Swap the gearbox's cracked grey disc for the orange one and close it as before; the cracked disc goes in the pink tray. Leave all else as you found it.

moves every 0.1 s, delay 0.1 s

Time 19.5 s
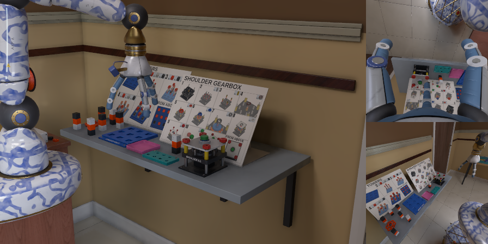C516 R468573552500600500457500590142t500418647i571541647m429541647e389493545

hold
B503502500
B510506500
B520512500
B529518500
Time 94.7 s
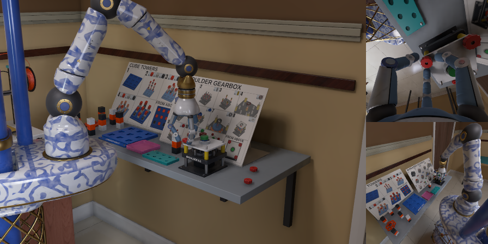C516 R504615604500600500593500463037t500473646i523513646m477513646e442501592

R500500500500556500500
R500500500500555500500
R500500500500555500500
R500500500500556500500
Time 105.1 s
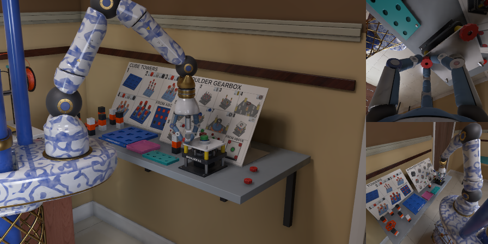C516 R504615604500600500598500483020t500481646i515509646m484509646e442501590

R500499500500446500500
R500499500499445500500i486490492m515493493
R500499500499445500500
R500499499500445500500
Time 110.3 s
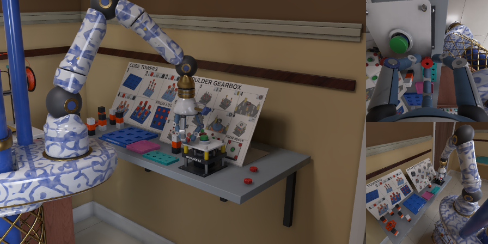C516 R504615604500600501401500487026t500478646i518510646m482511647e439502603

R500500500t500501500i499500500m502499499
Rt500504498i494497497m509495497
R500500500500496500500t500506497i492495496m512493496
R500500500499477500500t500505498i494496497m508495497
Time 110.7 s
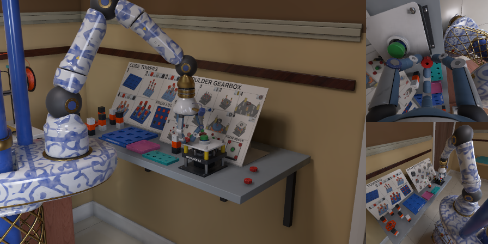C516 R504615604500600500400500491023t500480646i517510646m483510646e439502603

R500500500499456500500t500505498i493496497m508495497
R500499500500446500500t500506498i491494496m510495496
R500499500500444500500t500508497i490493495m512495495
R500499500500444500500t500509496i489492494m513494494
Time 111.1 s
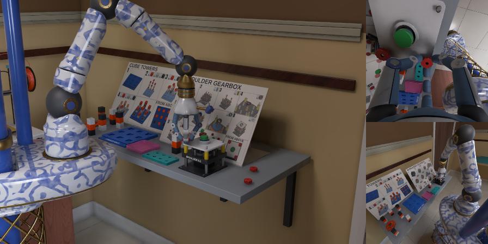C516 R504615604500600500425500434022t500481646i516510646m483508646e440502599

R500499500500444500500t500510495i487491492m515494492
R500499500500445500500t500511495i487490492m516493492
R500499500500445500500t500510495
R500499500500444500500
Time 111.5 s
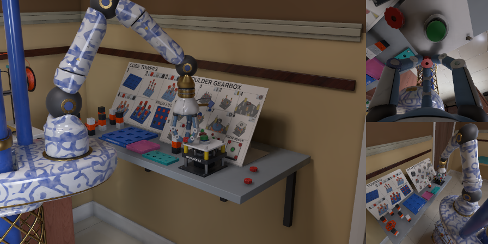C516 R504615604500600500498500400021t500481645i516509646m484509646e441501595

R500499500500444500500
R500499500500444500500
R500499500500444500500
R500499500500444500500
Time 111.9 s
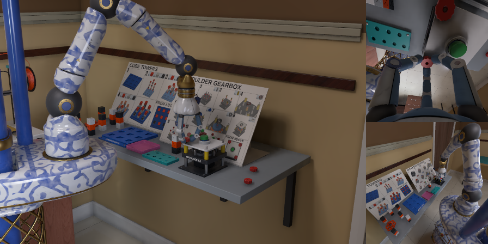C516 R504615604500600500572500431021t500481645i516509646m484509646e441501592

R500499500500445500500
R500499500500444500500
R500499500500444500500
R500499500500444500500i487489492m515494492
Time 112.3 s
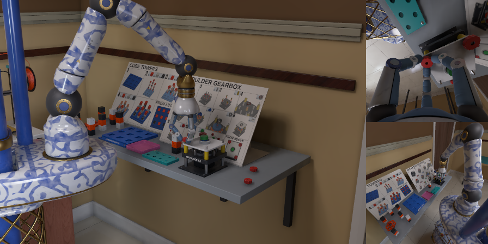C516 R504615604500600500600500507021t500481645i516509646m484508646e442501588

R500499500500444501500
R500499500499445501500
R500499500499445500500
R499499500500444500500
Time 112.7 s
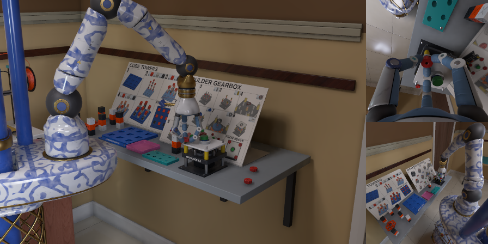C516 R504615604500600500563500578021t500481645i517508646m485509646e443501585

R499499500500443500500
R500499500500444500500
R500499500500444500500
R500499500500445500500
